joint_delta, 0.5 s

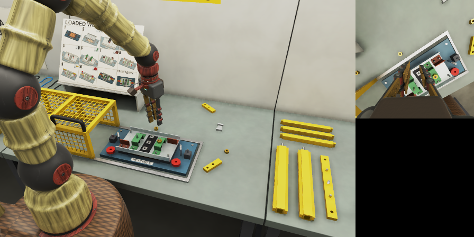R joints 16 -2 33 106 -3 40 21, 481 -135 934, 4 -4 -100, -56 -83 1, 28. Torso joints 157. Camera -364 -461 1603, 77 22 -60, 25 -97 -2

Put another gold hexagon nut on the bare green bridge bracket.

R464629508397531493482500
